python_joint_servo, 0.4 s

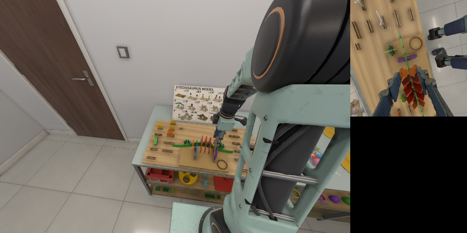R joints -22 14 -30 123 9 45 78, 411 -35 210, 0 -1 -100, -100 2 0, 42. Torso joints 354. Base. Camera 2 145 735, 73 9 -68, 12 -99 0
arm.servo_j([-0.391, 0.242, -0.527, 2.142, 0.159, 0.793, 1.356])
arm.gripper.move(0.042)
torso.move(0.354)
base.move(0.000, 0.000, 0.000)

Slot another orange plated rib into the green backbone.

arm.servo_j([-0.392, 0.252, -0.520, 2.145, 0.165, 0.780, 1.350])
arm.gripper.move(0.034)
